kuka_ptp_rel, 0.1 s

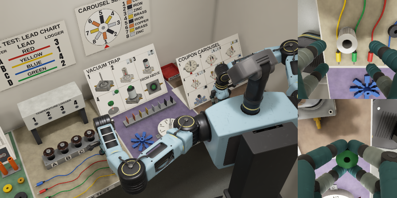R joints 103 27 -110 114 95 -73 -106, 381 -51 110, 0 -1 -100, -98 -18 0, 0, tips 19 -7 129, 19 8 130, -19 7 129, -19 -8 130. L joints 84 127 -92 120 -91 82 8, 223 539 123, 0 0 -100, 96 27 0, 55, tips 19 36 131, 19 -35 131, -19 -35 131, -19 36 131. Torso joints 706. Base. Camera -628 509 1315, 69 -13 -71, -24 -97 -5

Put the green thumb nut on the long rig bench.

R: PTP_REL {A1 -2.13, A2 -0.85, A3 -1.47, A4 -1.09, A5 -2.62, A6 1.56, A7 0.88}
L: GRIP(55.5)
